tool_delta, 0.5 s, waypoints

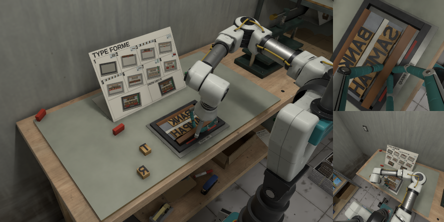R 170 805 786, -4 95 31, 64 26 -72, 18, tips 0 -19 200, 9 10 197, -10 9 197. Base. Camera 854, 4 67 74, 100 -5 0

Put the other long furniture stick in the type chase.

R495500502501500500486t500509498i498494498m502495499 B500501500
